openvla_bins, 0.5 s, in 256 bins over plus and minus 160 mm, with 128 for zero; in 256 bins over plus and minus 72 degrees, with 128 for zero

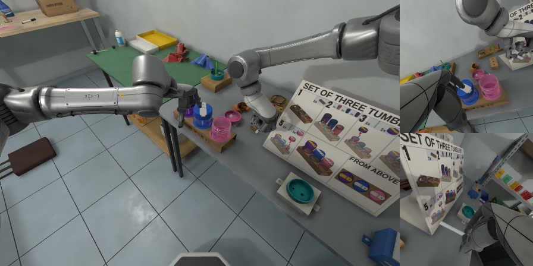R 214 -14 619, 0 66 75, 68 56 -48, 0, tips 18 43 122, 19 61 123, 7 48 70, -11 46 62. L -31 -67 619, 14 71 69, -48 66 -58, 73, tips 9 10 133, 17 -112 134, 7 -47 81, -11 -43 71. Base. Camera 607, 0 -66 -75

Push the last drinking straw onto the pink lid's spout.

128 128 128 128 128 128 0 128 128 128 128 128 128 128 128 128 128 128 128 128 128 128 128 128 128 255 128 128 128 134 127 128 129 77 167 128 128 128 128 128 128
